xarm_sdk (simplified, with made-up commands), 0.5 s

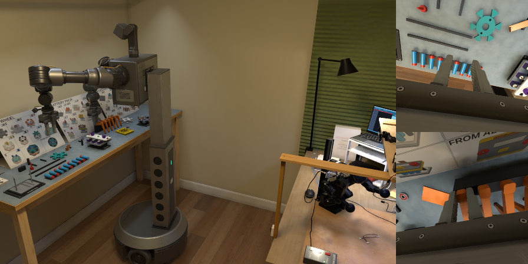R 467 -150 75, 0 0 -100, -21 -98 0, 18. L 447 371 200, 0 0 -100, -17 -99 0, 34. Base. Camera -818 1913 900, 21 -91 -36, -97 -23 0
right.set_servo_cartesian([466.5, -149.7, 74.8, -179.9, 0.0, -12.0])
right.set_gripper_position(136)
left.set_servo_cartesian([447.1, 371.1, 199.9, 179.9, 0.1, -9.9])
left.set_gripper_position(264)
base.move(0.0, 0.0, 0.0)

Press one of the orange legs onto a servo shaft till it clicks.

right.set_servo_cartesian([466.6, -149.6, 93.7, -179.8, 0.0, -12.0])
right.set_gripper_position(2)
left.set_servo_cartesian([446.9, 370.9, 200.0, 179.8, 0.1, -9.9])
